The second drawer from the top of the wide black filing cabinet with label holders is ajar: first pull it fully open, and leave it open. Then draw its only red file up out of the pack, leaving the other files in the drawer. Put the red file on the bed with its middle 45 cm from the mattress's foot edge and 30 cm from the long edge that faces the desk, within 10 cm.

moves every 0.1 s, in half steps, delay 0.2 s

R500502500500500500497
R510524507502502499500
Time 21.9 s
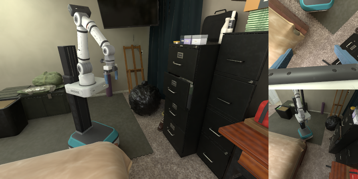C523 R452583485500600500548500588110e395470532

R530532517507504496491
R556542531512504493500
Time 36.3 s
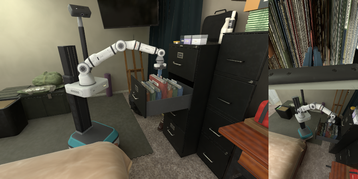C523 R560594554502600501596498529003e468522549

R490408497501500496500
R487408494499500496500
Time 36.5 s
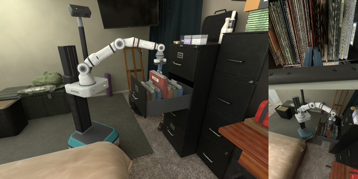C523 R559583554503600501596497529003e466517549

R483408493500500494500
R481406494502500494500
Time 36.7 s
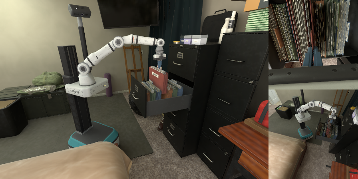C523 R558572553504600502596496529003e463514549

R481410494502500494500
R481420494502500494500
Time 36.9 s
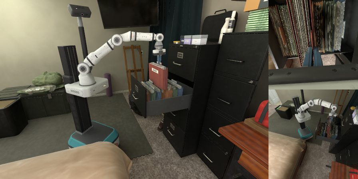C523 R557561553506600502596494529003e461510548

R482436497
R484454497501500496500
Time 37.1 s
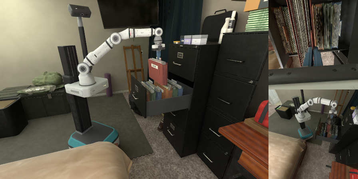C523 R555552552507600502596492529003e458507548

R492484498
R496504499
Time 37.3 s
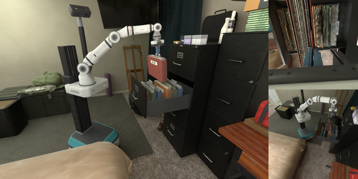C523 R553544552509600503595491529003e456504547

hold
hold
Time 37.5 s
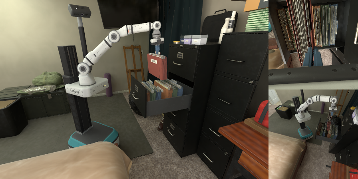C523 R552540552510599503595489529003e455503547

R486512475500504500500
R471506448501510498500
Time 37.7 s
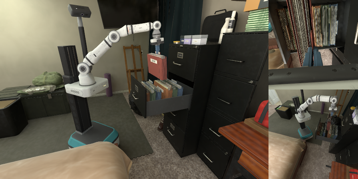C523 R552540552510599503595489529003e455503547

R455500418501516498500
R445498403501520498500
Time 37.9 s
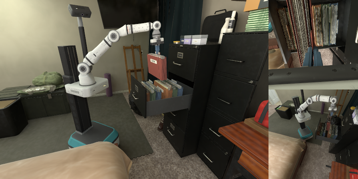C523 R551540549510599503596489527003e454502546

R441502395501524498500
R441504393501524496500
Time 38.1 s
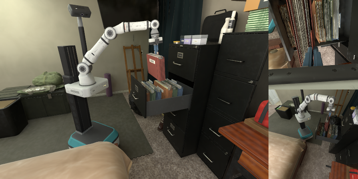C523 R546538540512599502597488521003e449496543

R439504393499526496500
R439504393499528498500
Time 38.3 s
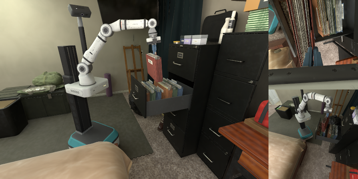C523 R541537529513599502598487512003e442490539

R439506395499530498500
R438510397501530498500
